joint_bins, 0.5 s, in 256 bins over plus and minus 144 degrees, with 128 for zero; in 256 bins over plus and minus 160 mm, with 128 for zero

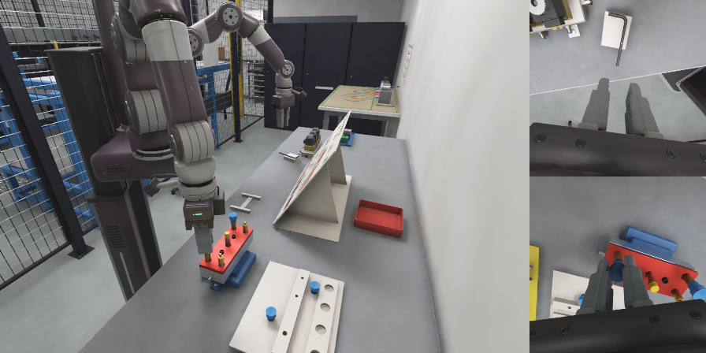R joints 64 6 40 112 0 22 -64, 187 -449 971, 0 0 -100, 1 100 0, 18. L joints 6 27 22 88 0 43 123, 486 232 1011, 0 0 -100, -78 -63 0, 24. Torso joints 765. Base. Camera 247 -892 1353, 13 88 -47, 99 -14 0

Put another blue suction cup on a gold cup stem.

128 129 129 128 128 127 128 0 128 128 128 128 128 128 128 64 128 128 128 128
